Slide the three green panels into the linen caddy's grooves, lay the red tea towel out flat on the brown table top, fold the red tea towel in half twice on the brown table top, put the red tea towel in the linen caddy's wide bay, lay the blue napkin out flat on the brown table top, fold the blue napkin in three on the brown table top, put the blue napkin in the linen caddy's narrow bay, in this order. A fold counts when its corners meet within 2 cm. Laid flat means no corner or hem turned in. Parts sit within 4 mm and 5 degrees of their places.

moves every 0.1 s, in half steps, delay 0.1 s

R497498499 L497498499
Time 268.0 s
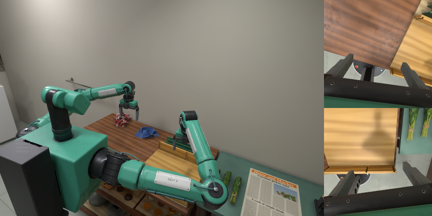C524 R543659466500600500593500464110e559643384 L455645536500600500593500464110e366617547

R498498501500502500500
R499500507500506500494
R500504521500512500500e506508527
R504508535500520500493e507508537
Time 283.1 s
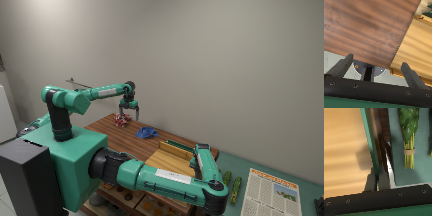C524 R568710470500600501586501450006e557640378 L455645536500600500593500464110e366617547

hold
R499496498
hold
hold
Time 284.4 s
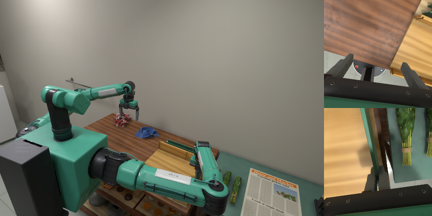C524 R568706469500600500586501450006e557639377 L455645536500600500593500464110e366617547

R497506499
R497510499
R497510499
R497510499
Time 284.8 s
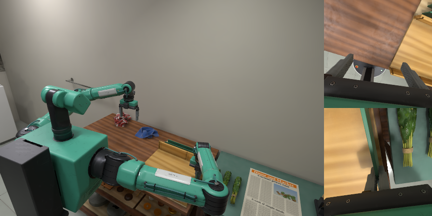C524 R568708469500600500586501450006e557639377 L455645536500600500593500464110e366617547

R497510499
R497510499
R497510499
R497510499
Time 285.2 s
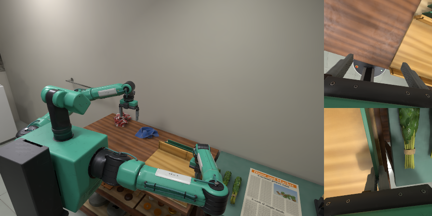C524 R568710469500600500586501450006e557640378 L455645536500600500593500464110e366617547

R499514498
R499516498
hold
hold
hold
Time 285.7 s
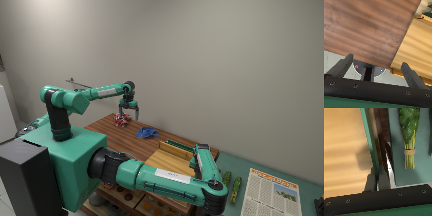C524 R568710469500600500586500450006e558640378 L454645536500600500593500464110e366617547

R499514498
R499510498
R499508498
R499504498
R497500499
R497498499
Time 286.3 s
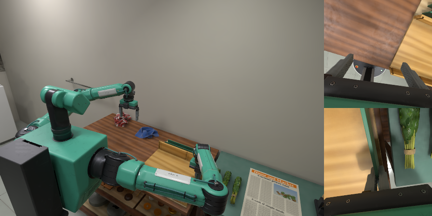C524 R568710469499600500586501450006e558640378 L455645536500600500593500464110e366617547

R497494499
hold
R497492499
hold
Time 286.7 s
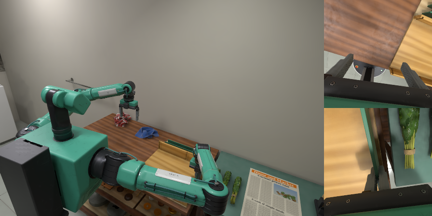C524 R568710470500600500586501450006e557640378 L455645536500600500593500464110e366617547

hold
hold
R499498498
R498500497
R496502498
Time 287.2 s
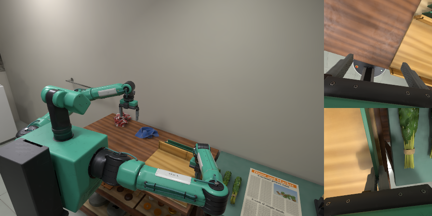C524 R568710470500600501586501450006e557640378 L455645536500600500593500464110e366617547

R497502499
R498502501
hold
R497502499
hold
